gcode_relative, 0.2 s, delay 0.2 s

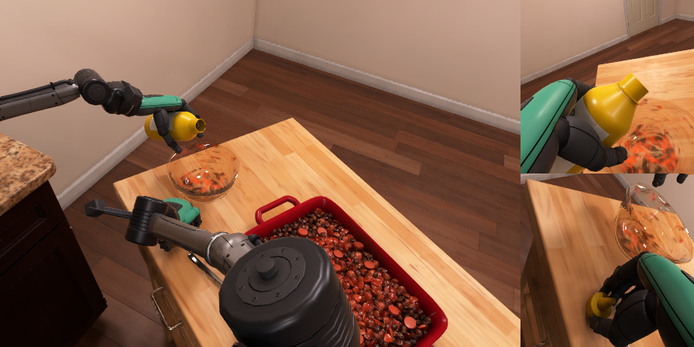R 511 21 17, 0 0 -100, 97 26 0, 23, tips 16 22 124, 20 63 126, 3 57 125, -12 54 122, -28 55 109. L 679 91 133, 6 -46 -88, -96 20 -17, 35, tips 16 -16 126, 25 -76 127, 5 -56 116, -13 -55 116, -37 -78 112. Camera 171 -288 675, 65 25 -71, 44 -89 9

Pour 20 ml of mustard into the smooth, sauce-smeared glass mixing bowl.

T1 G91 G1 X0.0 Y0.0 Z0.0 A0.0 B0.0 C0.0 S8.3
T2 G91 G1 X0.7 Y5.0 Z-2.1 A5.7 B-0.8 C0.0 S19.7
